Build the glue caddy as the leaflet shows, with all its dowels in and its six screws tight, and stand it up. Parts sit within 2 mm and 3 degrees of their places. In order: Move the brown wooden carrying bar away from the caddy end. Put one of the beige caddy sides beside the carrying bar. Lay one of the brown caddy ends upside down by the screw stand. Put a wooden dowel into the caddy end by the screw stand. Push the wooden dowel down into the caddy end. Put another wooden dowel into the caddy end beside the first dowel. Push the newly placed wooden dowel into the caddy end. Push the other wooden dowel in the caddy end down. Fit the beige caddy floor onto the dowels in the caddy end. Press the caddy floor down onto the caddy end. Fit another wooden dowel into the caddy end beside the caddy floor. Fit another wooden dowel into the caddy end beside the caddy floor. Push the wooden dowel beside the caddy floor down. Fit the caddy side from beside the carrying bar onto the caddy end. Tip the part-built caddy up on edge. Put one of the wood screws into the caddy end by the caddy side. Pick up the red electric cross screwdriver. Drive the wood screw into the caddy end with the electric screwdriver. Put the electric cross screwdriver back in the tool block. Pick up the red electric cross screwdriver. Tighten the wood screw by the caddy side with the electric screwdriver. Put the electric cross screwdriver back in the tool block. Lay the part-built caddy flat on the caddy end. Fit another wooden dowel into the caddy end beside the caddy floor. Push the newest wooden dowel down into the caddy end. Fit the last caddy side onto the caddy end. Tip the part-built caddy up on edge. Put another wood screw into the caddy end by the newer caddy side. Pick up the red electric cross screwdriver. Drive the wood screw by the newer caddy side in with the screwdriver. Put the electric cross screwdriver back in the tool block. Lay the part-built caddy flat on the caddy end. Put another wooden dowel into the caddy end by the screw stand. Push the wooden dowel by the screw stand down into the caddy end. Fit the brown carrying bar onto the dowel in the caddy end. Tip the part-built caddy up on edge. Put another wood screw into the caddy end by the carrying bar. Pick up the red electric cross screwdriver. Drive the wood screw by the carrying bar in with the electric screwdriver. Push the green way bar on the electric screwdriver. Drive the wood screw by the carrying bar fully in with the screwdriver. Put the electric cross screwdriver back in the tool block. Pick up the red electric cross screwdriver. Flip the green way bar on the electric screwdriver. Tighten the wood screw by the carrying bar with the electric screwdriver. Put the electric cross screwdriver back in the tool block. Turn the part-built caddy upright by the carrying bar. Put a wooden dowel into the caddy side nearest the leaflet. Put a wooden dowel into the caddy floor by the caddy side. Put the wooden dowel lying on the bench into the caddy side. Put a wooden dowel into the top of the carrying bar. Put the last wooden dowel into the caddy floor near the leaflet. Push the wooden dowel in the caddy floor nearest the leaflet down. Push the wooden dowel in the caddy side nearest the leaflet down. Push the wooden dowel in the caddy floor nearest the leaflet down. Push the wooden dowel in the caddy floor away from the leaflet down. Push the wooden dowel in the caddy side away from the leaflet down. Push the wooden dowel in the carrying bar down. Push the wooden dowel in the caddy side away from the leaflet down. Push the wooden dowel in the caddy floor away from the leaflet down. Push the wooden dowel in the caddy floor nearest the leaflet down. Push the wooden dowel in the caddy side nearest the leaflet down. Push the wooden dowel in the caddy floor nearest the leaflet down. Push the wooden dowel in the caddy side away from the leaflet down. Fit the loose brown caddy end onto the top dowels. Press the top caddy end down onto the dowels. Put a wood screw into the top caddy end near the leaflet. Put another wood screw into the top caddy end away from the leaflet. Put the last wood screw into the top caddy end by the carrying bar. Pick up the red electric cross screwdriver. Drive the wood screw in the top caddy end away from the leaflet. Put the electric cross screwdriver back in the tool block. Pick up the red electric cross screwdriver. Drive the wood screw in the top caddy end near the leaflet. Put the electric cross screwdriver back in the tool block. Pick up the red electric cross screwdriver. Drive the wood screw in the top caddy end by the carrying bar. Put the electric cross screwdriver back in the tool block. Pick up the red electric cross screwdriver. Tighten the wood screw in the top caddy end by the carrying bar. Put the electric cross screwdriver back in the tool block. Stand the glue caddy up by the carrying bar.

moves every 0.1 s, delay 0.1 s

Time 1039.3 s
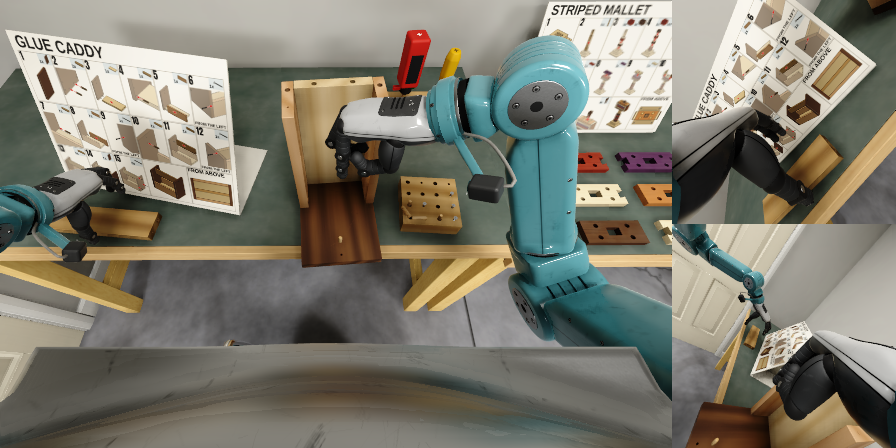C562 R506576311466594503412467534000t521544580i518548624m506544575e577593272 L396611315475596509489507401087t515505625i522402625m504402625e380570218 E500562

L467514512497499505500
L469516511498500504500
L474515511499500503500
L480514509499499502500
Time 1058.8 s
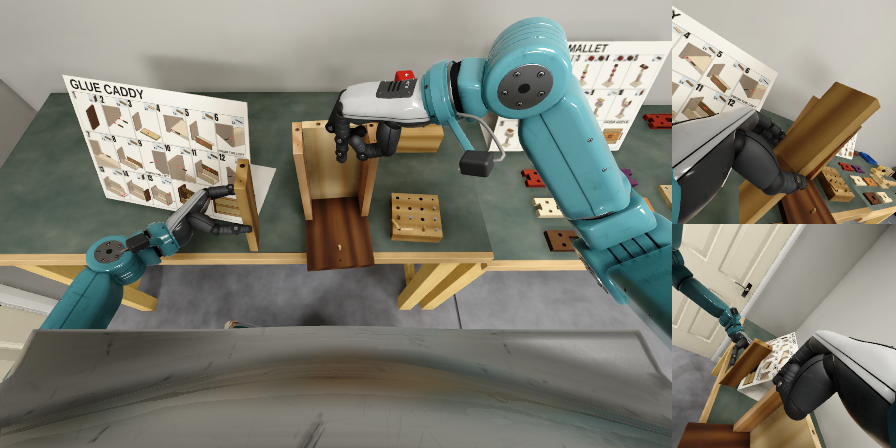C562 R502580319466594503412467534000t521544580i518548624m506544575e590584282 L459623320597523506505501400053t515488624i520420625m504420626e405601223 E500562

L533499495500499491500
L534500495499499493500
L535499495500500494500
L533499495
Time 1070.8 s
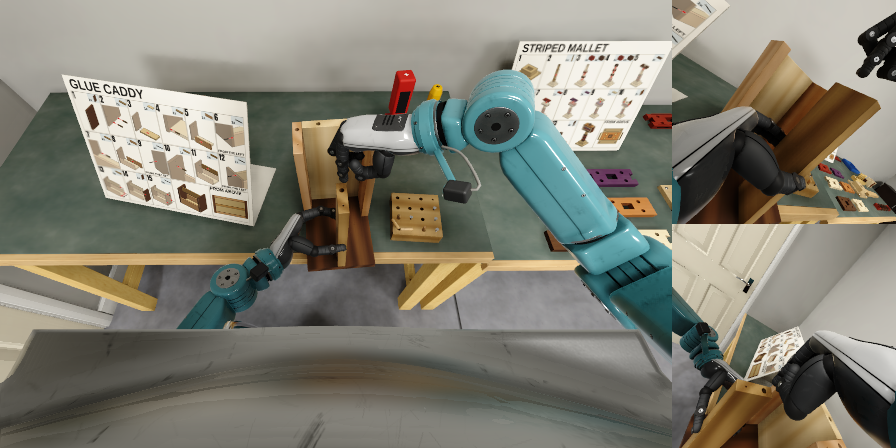C562 R502592320466594503412467534000t521544580i518546624m506544575e592588276 L500632315599512508508499400053t513488624i520420625m504420626e427608223 E500562

hold
hold
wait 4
R508500499500499499500 L500500499t503473495i501518497m500510498
R516499500500499498500 L500502499t500499500i500501500m500501500
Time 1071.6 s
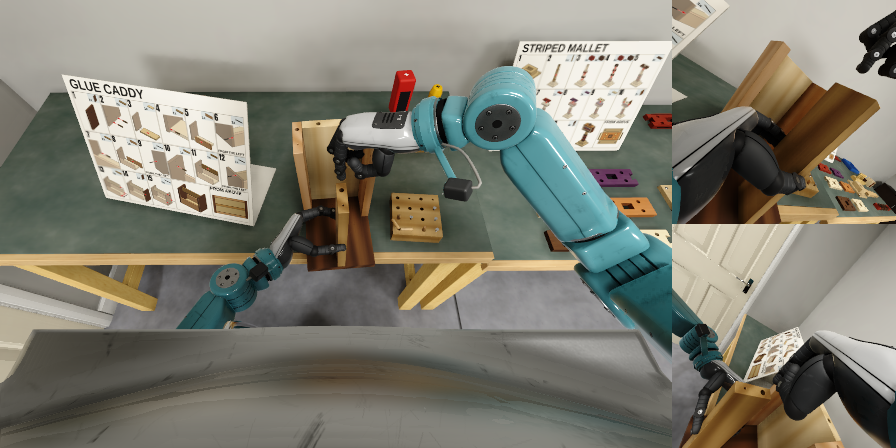C562 R502592320466594503412467534000t521544580i518548624m506544575e592588276 L500632315599512508508500400053t513488624i520420625m503420626e427608223 E500562

R525498502500498497500 Lt500501500i500499500m500499500
R530498504500498496500 Lt500501500i500498500m500498500
R532499506500498495500 L494500499t500501500i500498500m500498500
R533501507500497495500 L486499499t500502500i500498500m500498500
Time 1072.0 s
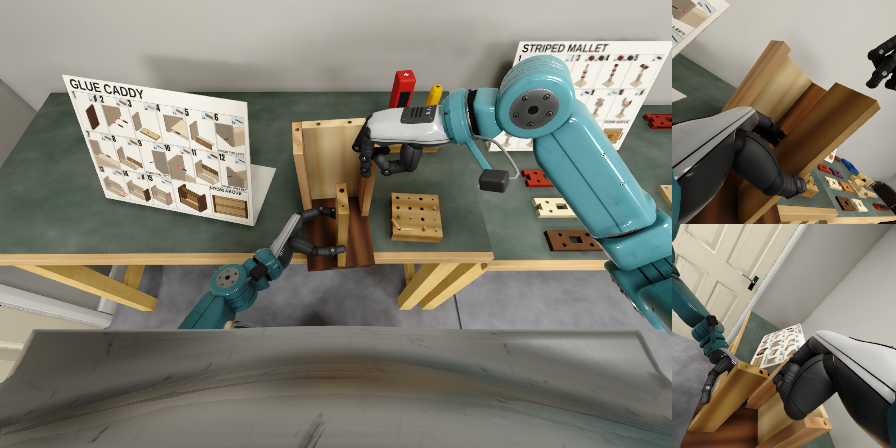C562 R516591321471596502409472531000t521544580i518548624m506544575e601584274 L499632315599512508508500400059t513491624i520417625m503417626e427608223 E500562

R533502509500497495500 L477498499t501507499i500492500m500492499
R532503511500497495500 L473498498501500500500t502504500i501493500m501493500
R531506511500497494500 L474498497505499501500t502507500i501490500m501490500
R530508512500498494500 L479500495510499503500t501503500i501494500m501495500
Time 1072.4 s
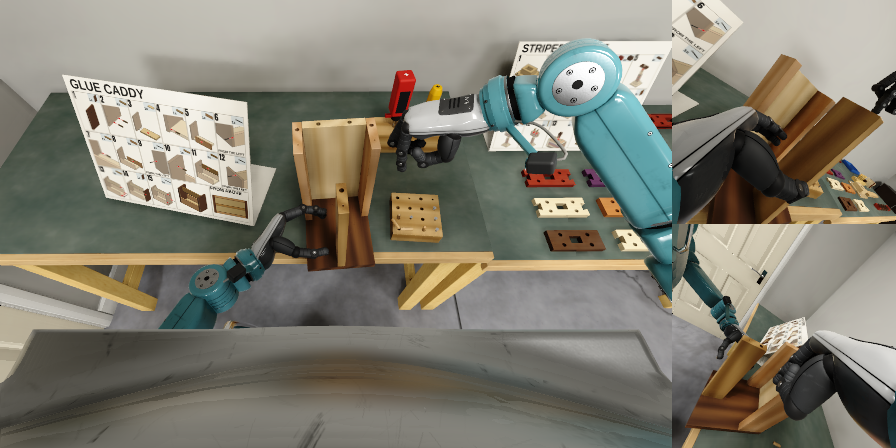C562 R528592325477597501406478528000t521544580i518548624m506544575e606580273 L490631314599512508508501400071t514496624i520410625m504410625e423607222 E500562

R529509512500498495500 L485501495514498504500t500506500i501491500m500492500
R528509514500497495500 L489503494515497504500t500503500i500496500m500497500e511500491
R528510514500497495500 L490502493516497504500i500499500m500499500e507499493
R527511514500498495500 L490503493516498505500t500499500i500503500m500503500e506500495
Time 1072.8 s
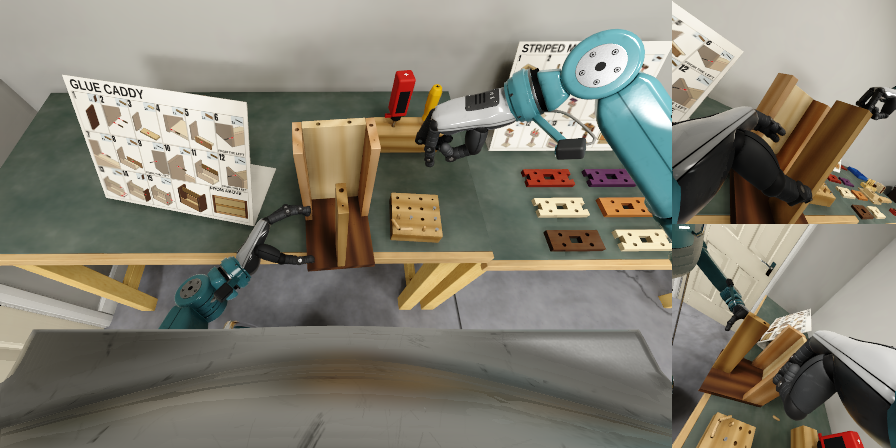C562 R541596331485599500404485524000t521544580i518548624m506544575e609576273 L484632312598516515511522403085t515502624i521401625m504403626e426607217 E500562

R524514513500498494500 L491502493516498505500t500495501m500501500e509501496
R522517513500497494500 L491503493516498504500t501486501i500507501m500503500e511501497
R519520513500498495500 L490503494516497504500t500499500i500503500m500503500
R517522512500498496500 L490503494516497505500t500493500i500506501m500503500
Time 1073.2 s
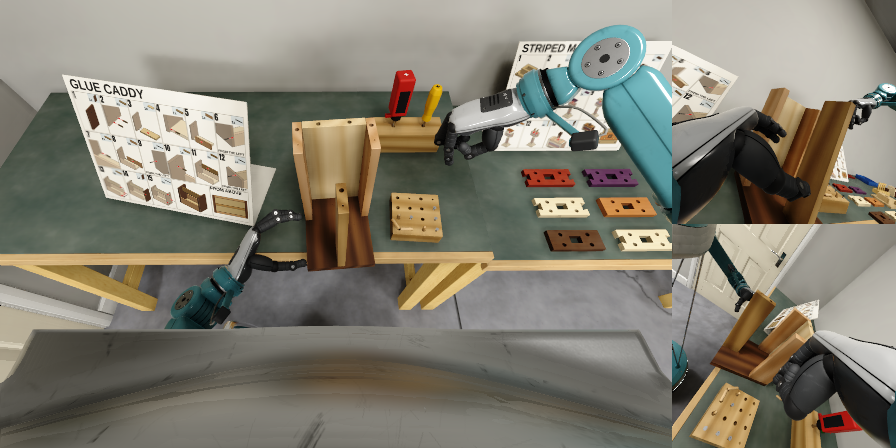C562 R552604337493600500402493520000t521544580i518548624m506544575e610574274 L479633309595518524512548413071t515493625i521408626m504406626e432607215 E500562

R516525512500498497500 L490503493516498505500t500505500i500499500
R515527512500499497500 L490503494515498504500t500498500i500501500
R512524510500499497500 L492503495515498504500t500489500i500506500m500504500
R508519507500499497500 L494503494516498505500t500500499i500502499
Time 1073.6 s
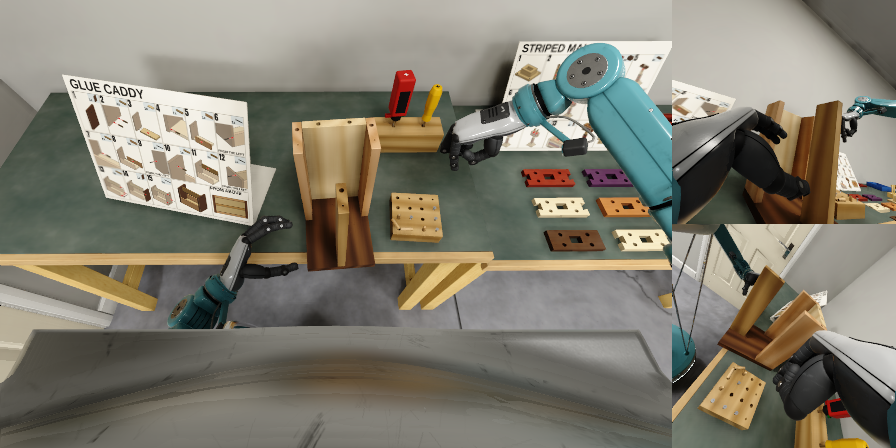C562 R559615342497600499402497518000t521544580i518548624m506544575e608576276 L474634307593519531511568427067t515492625i521410626m504408626e435608216 E500562

R506514505 L497503494516498505500i500498500m500500499
R505509503501500498500 L498503495516498504500t500498500i500502500m500503500
R502505501 L499503495516498504500t500501500i500503500
R500502500500500500500 L499502495516498505500t500499500i500500499
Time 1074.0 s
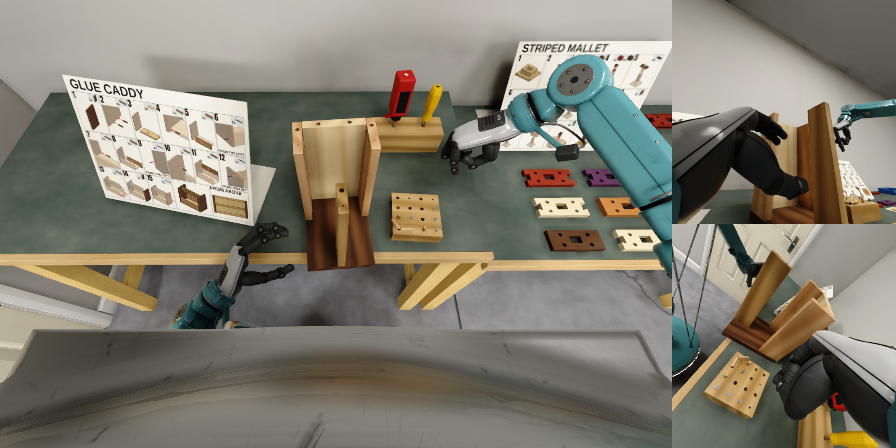C562 R561619343500600500401500517000t521544580i518548624m506544575e607576276 L473635304591516539508584446063t515490625i521413626m504412625e437609219 E500562

R500500500 L499502495515497505500i500502500m500503500
L499502495515497505500t500493500
L500503495516498504500t500499500i500502500m500502500
L499504495516498504500t500495500i500503500m500502500
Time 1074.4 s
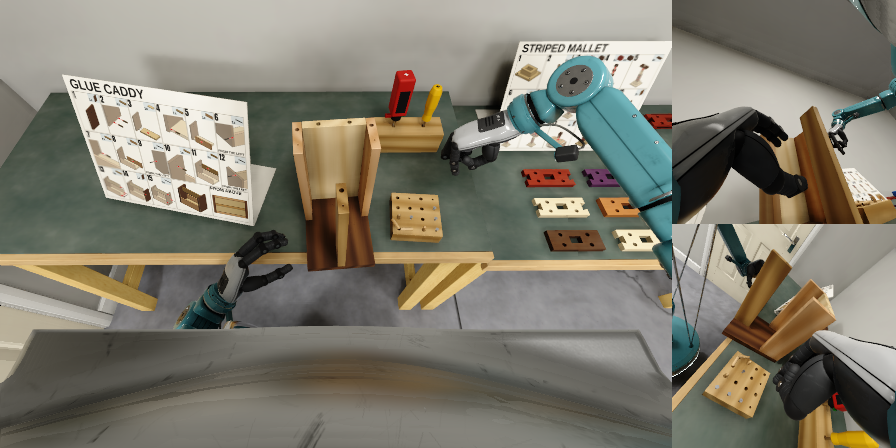C562 R561619343499600500401499517000t521544580i518548624m506544575e607576276 L473636302588513546503595468058t515488625i521415626m504415625e438609223 E500562

L499504495516498505500t501483498i500512499m500507499
L499504494515498505500t500499500i500504500m500504500
L499503495513498504500t500496500i500504500m500504500
L500503496510499503500t499508500i500497500m500500501
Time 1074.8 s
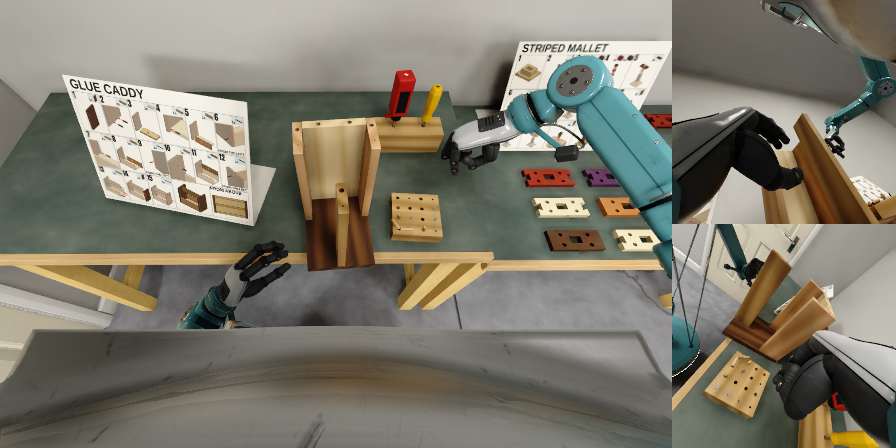C562 R561619343499600500401499517000t521544580i518548624m506544575e607576276 L472637300586508551498599487045t515481624i521422625m504420625e438610227 E500562

L500502497507499502500t500505500
L500501498504500502500m500499500
L500500499502500501500
hold
